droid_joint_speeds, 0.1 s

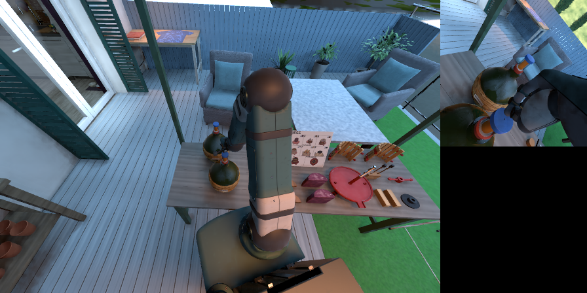R joints 6 28 134 -19 0, 509 -29 1089, 0 0 -100, 100 -10 0, 0, tips 14 57 114, 21 47 117, 4 48 113. Torso joints 858. Base. Head -17 52. Camera 12 151 1804, 59 -18 -78, -29 -96 0

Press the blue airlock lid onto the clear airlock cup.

[0.00, 0.08, -0.01, -0.06, 0.00, 0.54, 0.000, 0.000, 0.000, 0.000, 0.000, 0.000, 0.000, 0.000, 0.000, 0.000, 0.000, 0.000, 0.00, 0.00, 0.00]
